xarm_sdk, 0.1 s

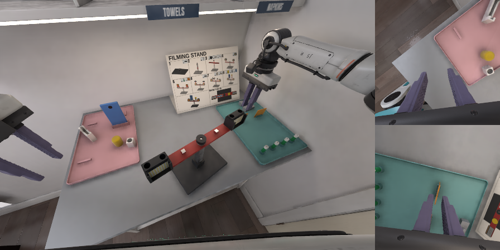R 594 -306 978, 0 0 -100, 93 38 0, 18. L 300 340 1057, 0 0 -100, 98 -19 0, 45. Base. Head -3 48. Camera 149 -4 1353, 67 -3 -74, -5 -100 0
right.set_servo_cartesian([593.8, -305.6, 978.5, 179.9, 0.2, 112.3])
right.set_gripper_position(122)
left.set_servo_cartesian([299.8, 340.2, 1056.6, 180.0, 0.0, 79.3])
left.set_gripper_position(302)
base.move(0.0, 0.0, 0.0)
head.move(-2.9, 48.0)

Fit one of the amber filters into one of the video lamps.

right.set_servo_cartesian([598.7, -309.9, 955.6, 180.0, 0.2, 108.5])
